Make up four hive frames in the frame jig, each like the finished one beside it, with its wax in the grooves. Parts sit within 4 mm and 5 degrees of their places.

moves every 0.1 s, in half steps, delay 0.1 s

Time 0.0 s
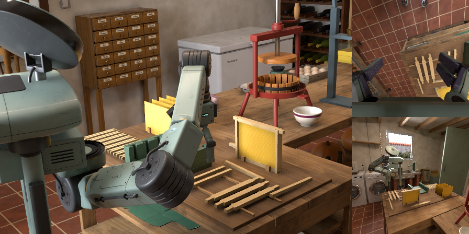C518 R510628567500600500463500593120e489610490

hold
R500494500
R500480500e500482500
R500468500e500466500
R500464500e499460498
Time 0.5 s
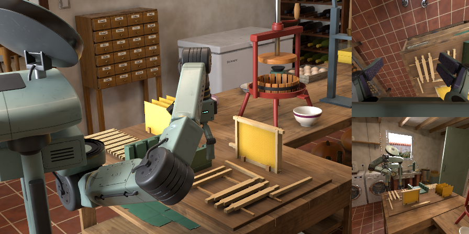C518 R510624567500600500463500593120e489606490

R500470500e499468498
R500486500
hold
hold
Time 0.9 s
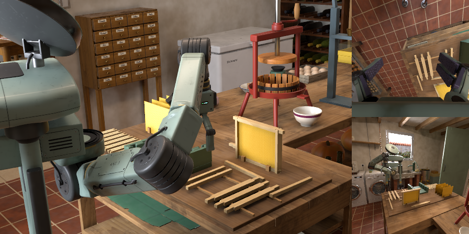C518 R510620567500600500463500593120e489602490

R500498500
hold
hold
B500503499
B500508496
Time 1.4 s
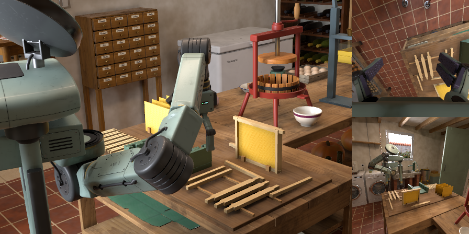C518 R510620567500600500463500593120e489602490

B500514493
B500520490
B500525487
B500530485
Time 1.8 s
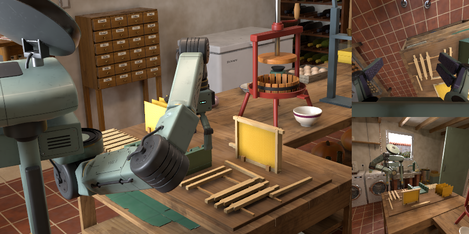C518 R509620570500600500465500594120e485602495

B500534483
B501537481
B501540479
B501542479
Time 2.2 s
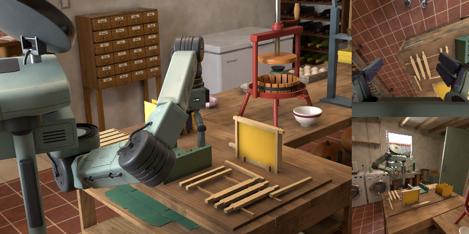C518 R505620577500600500470500596120e477602504

B500543479
B500542479
B500540480
B501539480
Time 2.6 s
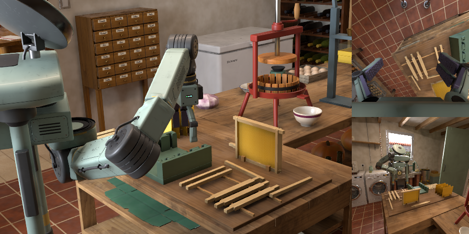C518 R502620585500600500476500597120e471602512

B501535482
B501532484
B500526487
B500522489
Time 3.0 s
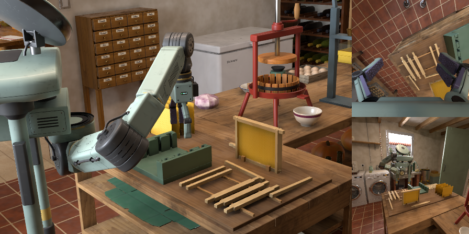C518 R499620594500600500482500598120e463602524

B500517491
B500511494
hold
hold
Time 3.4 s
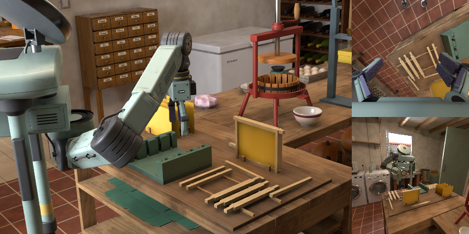C518 R498620597500600500484500599120e461602527

hold
hold
hold
R501488502500500500460
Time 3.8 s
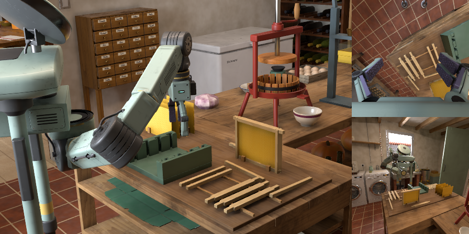C518 R498620597500600500484500599120e461602527

R502478506500500500460e494476508
R505482517500498500460e489462512
R507496529500496500460e491458517
R512518546500492500460e510474520
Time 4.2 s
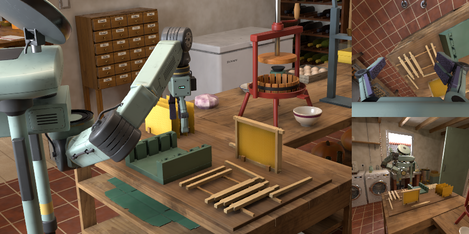C518 R499617598500600500483500599108e460597528

R517540562500490500460e535492527
R520560573500488500460e552504532
R522572579502484499460
R521576583502476499460
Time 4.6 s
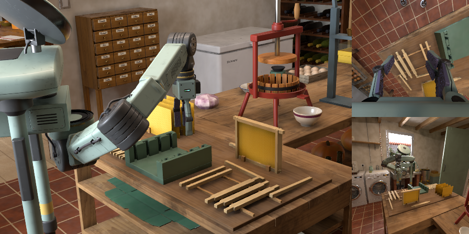C518 R503627613499600499475501597068e470595536

R523578587502468499461
R527578588501464498500
R528580585501462498500e568532559
R532586582502466499500e562534560
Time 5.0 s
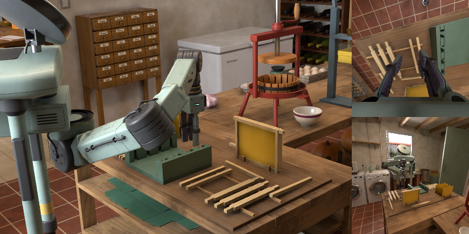C518 R508641629499600499456500590036e482599545

R534588575502474499500
R525582555501484498500
R514574533501490498500
R507554515
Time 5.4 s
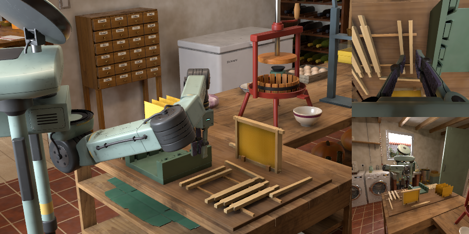C518 R515662645500600499439501579024e496609558

R503534503
R500516500
R499508498
hold
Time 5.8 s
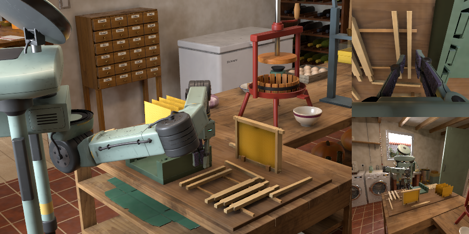C518 R515668646500600500438500578024e496611558

hold
hold
R502510499
R503522497
R503536497
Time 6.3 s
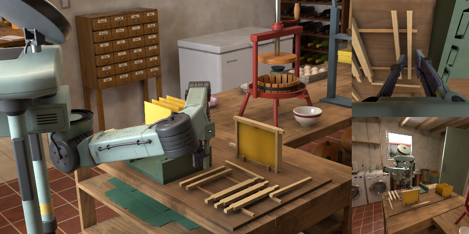C518 R515670646500600500438500578024e496612558

R501542498
R499534498
R500522500
R500512500
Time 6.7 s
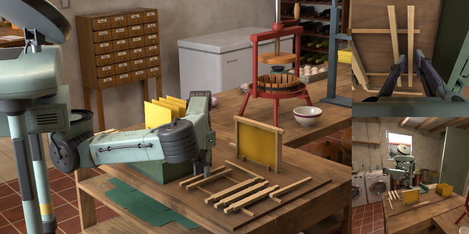C518 R516677646500600500438500578024e497616557

R500504500502500501500
R500500500
R500500500500500500500
hold
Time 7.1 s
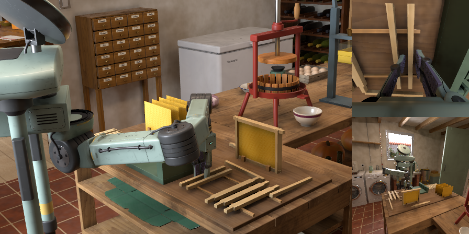C518 R515678646500600501438499578024e497616557

R500500500500500500476
hold
hold
hold
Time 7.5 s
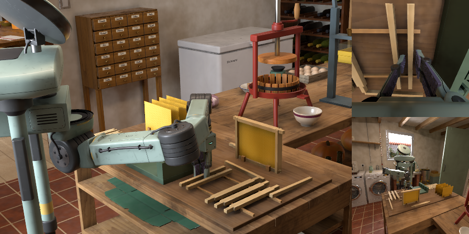C518 R515678646500600501438499578018e497616557

hold
hold
hold
hold
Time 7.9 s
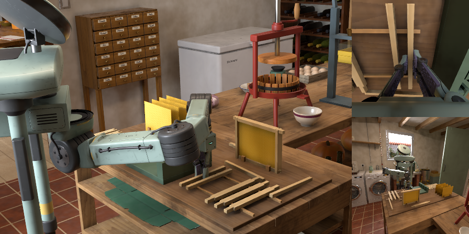C518 R515678646500600501438499578011e497616557

hold
hold
R500486500
R500470500500502500500
R500452506500508500500
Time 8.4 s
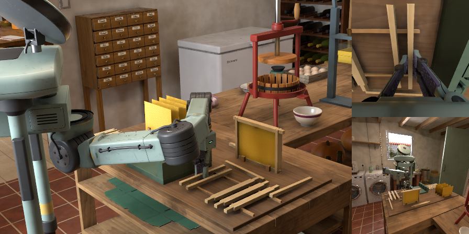C518 R515676646500600501438499578011e497616557

R500438515500516500500
R500426527498528501500
R500416540500540500500
R494428548500546500500
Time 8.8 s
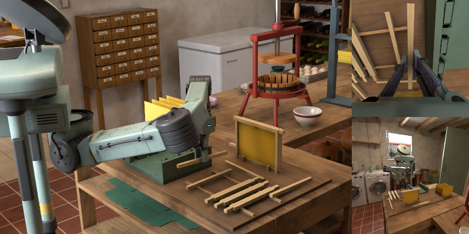C518 R516660651500600500455500589011e497606563

R489444552500550500500
R485464553500550500500e511480551
R480478552500550500500e515496548
R478492551500550500500
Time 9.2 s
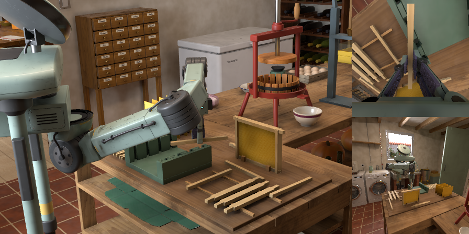C518 R513651661500600500487500599011e498600571

R476498551500550500500e512496545
R474500550502550499500e515510543
R473500548502550499500
R477500547501552502500e507496542
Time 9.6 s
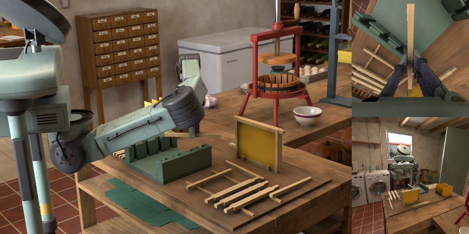C518 R508650672500600500524500597011e501600581

R479498548501550502500e512510546
R484500549500548500500e510510547
R485504546500548500500e501492546
R488506541500544500500e502498539
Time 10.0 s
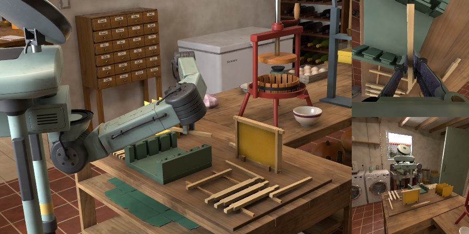C518 R504650682500600500558500582011e503600591

R491512538502538499500e509520537
R494524529502528499500e511528528
R496530520500520500500
R497530509500510500500
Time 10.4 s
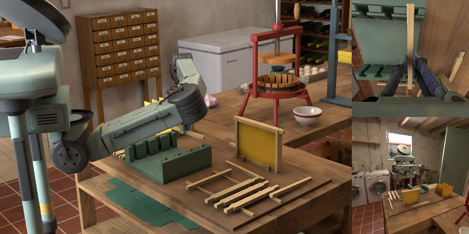C518 R502654690500600500577500564011e504603599

R499526502
R500516500
hold
hold
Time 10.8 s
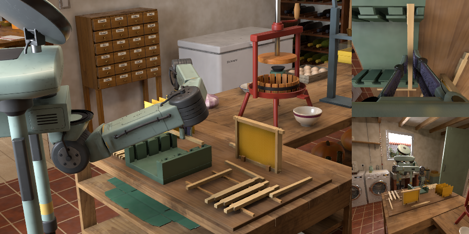C518 R502659690500600500578500562011e505605600

hold
R498502501
R498508501
R498510501
R499512498502500501500
R499512498
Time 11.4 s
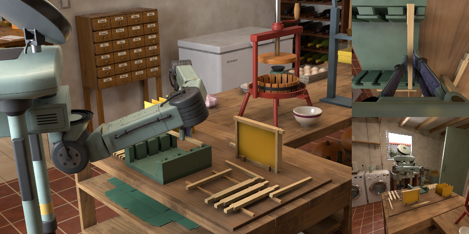C518 R501660691500600500578500562011e505606600

R502510499500500500500
R502508499
R500506500
hold
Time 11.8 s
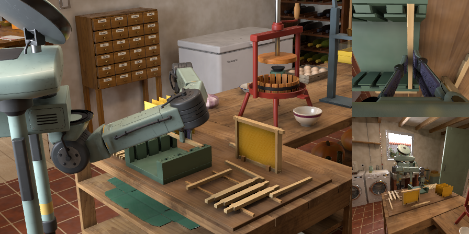C518 R501662690499600501578500562011e506607599

hold
hold
R500508500
R498520501
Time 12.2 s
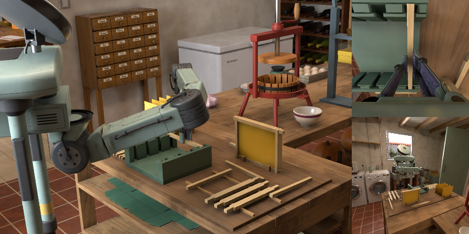C518 R501663690499600501578500562011e506607600

R499532502
R499540502
R501544502
R500538500
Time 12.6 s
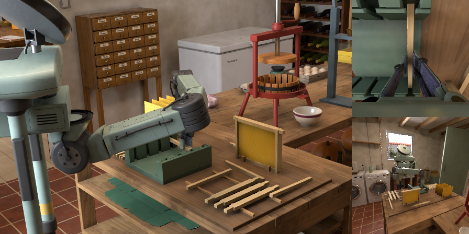C518 R501671690499600501578500562011e507611600

R500528500
R500518500
R500512500
hold
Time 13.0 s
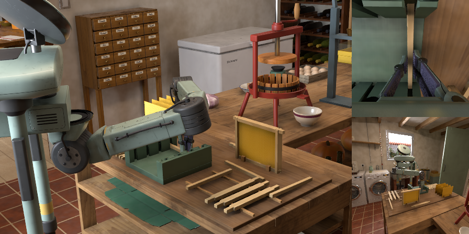C518 R501675690500600500578500562011e507612600

R500506500
hold
hold
R500500500500500500500
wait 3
R500500500500500500515
R500500500500500500513
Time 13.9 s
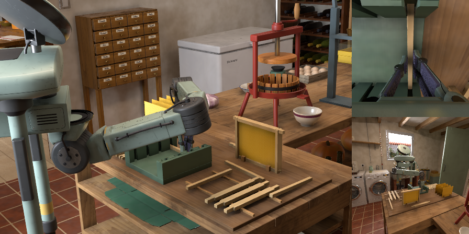C518 R501675690500600500578500562011e507612600

hold
hold
hold
R500502500
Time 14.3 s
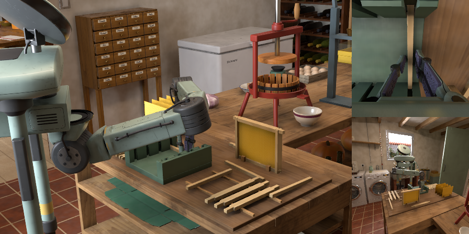C518 R502675690500600500578500562024e507612600

R500498500
R499488498501500502500
R501474496
R503458491500494500500
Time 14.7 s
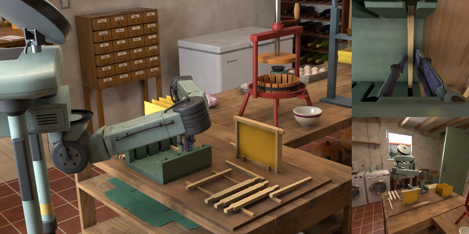C518 R501672690499600501578500562024e507611599

R507446481500486500500
R513444460500474500500
R520448444500462500500
R523456432500454500500
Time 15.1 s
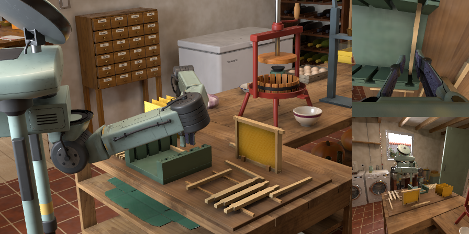C518 R504661682500600501565500576024e505607591

R522466435500450500500
R519478438500448500500
R516488445498448501500
R515494447498448499500
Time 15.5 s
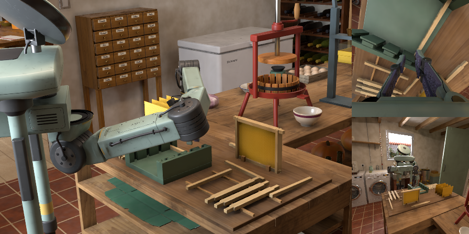C518 R508655669499600501532499595024e504610579

R514496452498448499500
R514500452500448500500e488506455
R514502452500448500500e481490453
R518506450498448501500e483500453
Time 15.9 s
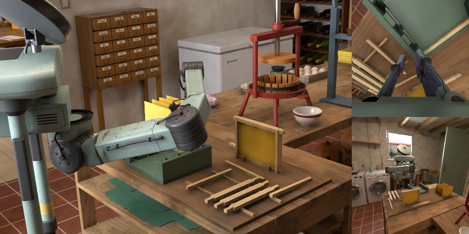C518 R511655658500600501494499600024e501611569

R520510450498448499500e485508459
R525514446499448498500e479500452
R528518441500450500500e476502451
R529522443500454500500
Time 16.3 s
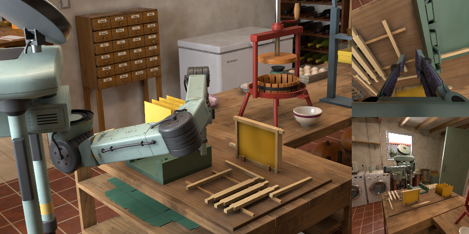C518 R516658646500600501458500591024e497612559

R525532451500460500500
R519538465498472501500
R511538480498484501500
R506534492499494498500
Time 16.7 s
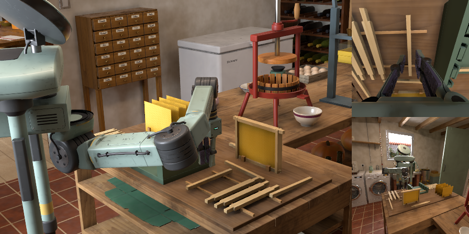C518 R520666638499600500439500579024e495618553

R502526499
R501514502
hold
R500500500
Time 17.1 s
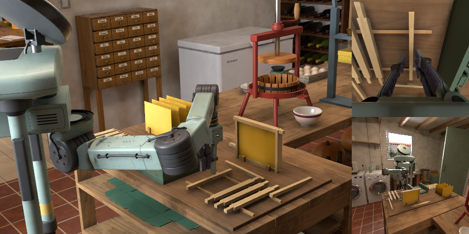C518 R521669638500600500438500579024e495620552

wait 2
R499510502
R499520502
R501530504
R501536504
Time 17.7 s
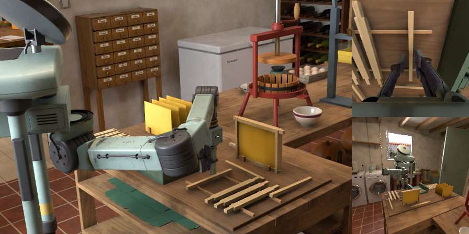C518 R520671638500600500438500579024e495621552

R499530502
R500520500
R499510498
hold
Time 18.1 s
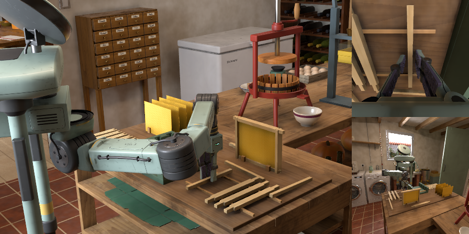C518 R521678639500600500438500579024e495624552

hold
R500500500500498500476
hold
hold
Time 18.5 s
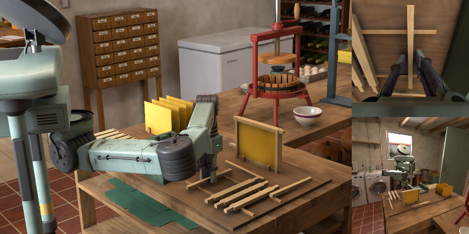C518 R520678639500600500438500578022e495624552

hold
hold
hold
hold
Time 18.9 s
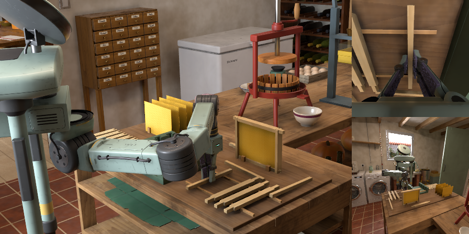C518 R520678639500600500438500578011e495624552

hold
R501488502
R499472502500502500500
R494454508500508500500
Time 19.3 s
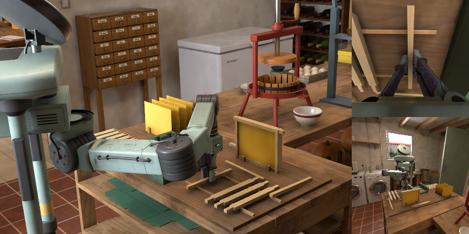C518 R520676639500600500438500578011e495623552

R488440516500516500500
R476428532499528502500
R467424548499540502500
R460432554500546500500
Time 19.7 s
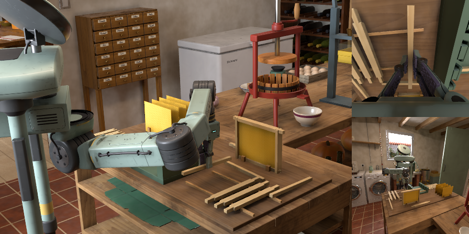C518 R518665643500600500448500585011e496617556

R458446555500550500500
R461464552500550500500
R463474551500552500500
R464484545500550500500
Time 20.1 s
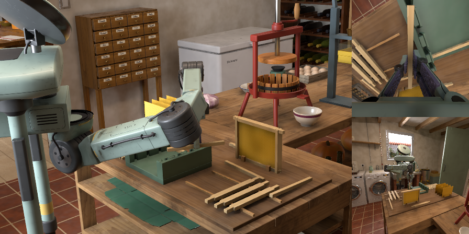C518 R508652656500600499486501599011e498603568

R462490541502550501500
R466492540502550499500e508492533
R466492540500552500500e512500538
R467494544500550500500e511498543
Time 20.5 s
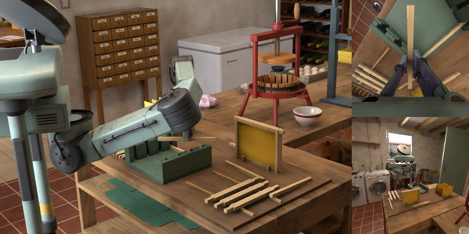C518 R501650665501600500524500597011e499599576

R468496545500550500500e514504546
R470498547502550499500e510500547
R474502546502550501500e510504547
R477508541501544502500e512514545
